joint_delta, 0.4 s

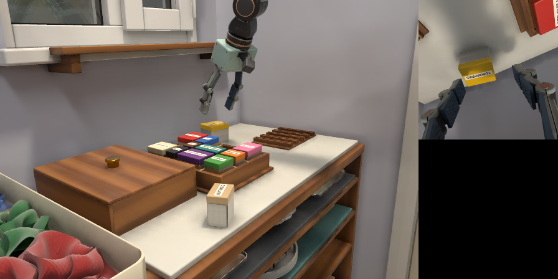R joints 13 38 13 89 -25 28 28, 701 -71 913, 45 -10 -89, 23 97 0, 77. Torso joints 305. Camera 112 670 1080, 62 -74 -27, -77 -64 -3

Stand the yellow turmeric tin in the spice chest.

R490536460487482448527500
